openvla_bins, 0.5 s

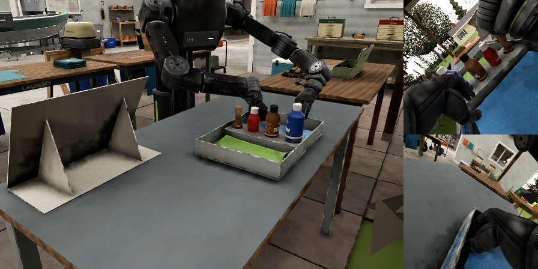R 221 -65 1320, -9 85 52, 62 -36 70, 5, tips 13 31 104, 18 48 105, 3 49 104, -10 45 102, -23 46 92. L 359 -62 1140, -14 97 21, 62 -8 78, 27, tips 12 -20 104, 18 -58 105, 3 -59 105, -11 -59 102, -23 -60 92. Base. Camera 1260, 0 -93 -37

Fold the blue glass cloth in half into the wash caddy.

130 116 119 120 128 128 72 128 120 128 128 135 128 128 134 129 128 139 128 128 138 128 128 128 128 128 128 128 85 128 128 128 128 128 128 128 128 128 128 128 128 128 128 128 128 128 128
